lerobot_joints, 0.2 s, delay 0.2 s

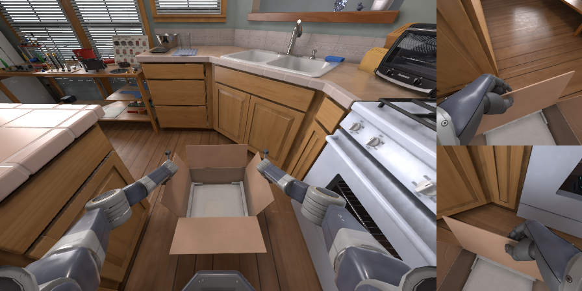R joints 17 57 -87 25 38 -48 134, 689 -278 438, 46 28 -84, 2 -95 -31, 0, tips 15 49 122, 20 63 124, 4 63 125, -12 63 121, -28 84 109. L joints 20 56 -86 28 35 -50 136, 680 292 437, 47 -26 -84, 2 -95 31, 8, tips 16 -52 121, 21 -84 128, 5 -66 124, -13 -77 121, -28 -81 110. Torso joints 320. Base. Head 0 41. Camera 120 0 1189, 75 0 -66, 0 -100 0
{"right_j1.pos": 16.5, "right_j2.pos": 57.5, "right_j3.pos": -86.8, "right_j4.pos": 24.9, "right_j5.pos": 38.0, "right_j6.pos": -48.0, "right_j7.pos": 134.4, "right_grip.pos": 0, "right_thumb_x.pos": 15.3, "right_thumb_y.pos": 48.8, "right_thumb_z.pos": 121.9, "right_index_x.pos": 20.1, "right_index_y.pos": 63.2, "right_index_z.pos": 124.4, "right_middle_x.pos": 3.9, "right_middle_y.pos": 63.1, "right_middle_z.pos": 124.6, "right_ring_x.pos": -11.8, "right_ring_y.pos": 62.9, "right_ring_z.pos": 120.8, "right_little_x.pos": -27.6, "right_little_y.pos": 83.7, "right_little_z.pos": 109.5, "left_j1.pos": 19.6, "left_j2.pos": 56.4, "left_j3.pos": -85.7, "left_j4.pos": 28.2, "left_j5.pos": 34.6, "left_j6.pos": -49.8, "left_j7.pos": 136.4, "left_grip.pos": 9, "left_thumb_x.pos": 16.3, "left_thumb_y.pos": -52.2, "left_thumb_z.pos": 121.0, "left_index_x.pos": 20.7, "left_index_y.pos": -84.5, "left_index_z.pos": 128.3, "left_middle_x.pos": 4.6, "left_middle_y.pos": -66.3, "left_middle_z.pos": 124.4, "left_ring_x.pos": -12.5, "left_ring_y.pos": -77.0, "left_ring_z.pos": 121.3, "left_little_x.pos": -27.8, "left_little_y.pos": -81.0, "left_little_z.pos": 109.5, "t1.pos": 320.3, "forward.pos": 0.0, "left.pos": 0.0, "turn_left.pos": 0.0, "pan.pos": 0.1, "tilt.pos": 41.3}

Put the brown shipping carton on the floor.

{"right_j1.pos": 17.3, "right_j2.pos": 57.7, "right_j3.pos": -87.1, "right_j4.pos": 26.3, "right_j5.pos": 37.7, "right_j6.pos": -48.8, "right_j7.pos": 134.8, "right_grip.pos": 0, "right_thumb_x.pos": 17.3, "right_thumb_y.pos": 66.8, "right_thumb_z.pos": 112.9, "right_index_x.pos": 20.2, "right_index_y.pos": 51.7, "right_index_z.pos": 120.4, "right_middle_x.pos": 4.6, "right_middle_y.pos": 56.3, "right_middle_z.pos": 122.2, "right_ring_x.pos": -11.9, "right_ring_y.pos": 60.4, "right_ring_z.pos": 120.0, "right_little_x.pos": -27.6, "right_little_y.pos": 84.3, "right_little_z.pos": 109.4, "left_j1.pos": 20.1, "left_j2.pos": 56.6, "left_j3.pos": -85.3, "left_j4.pos": 29.2, "left_j5.pos": 34.2, "left_j6.pos": -50.7, "left_j7.pos": 136.4, "left_grip.pos": 0, "left_thumb_x.pos": 17.5, "left_thumb_y.pos": -61.2, "left_thumb_z.pos": 116.8, "left_index_x.pos": 20.8, "left_index_y.pos": -85.0, "left_index_z.pos": 128.6, "left_middle_x.pos": 4.9, "left_middle_y.pos": -53.9, "left_middle_z.pos": 118.7, "left_ring_x.pos": -12.5, "left_ring_y.pos": -76.2, "left_ring_z.pos": 121.3, "left_little_x.pos": -27.7, "left_little_y.pos": -80.9, "left_little_z.pos": 109.5, "t1.pos": 312.8, "forward.pos": -0.1, "left.pos": 0.0, "turn_left.pos": 0.0, "pan.pos": 0.0, "tilt.pos": 41.3}
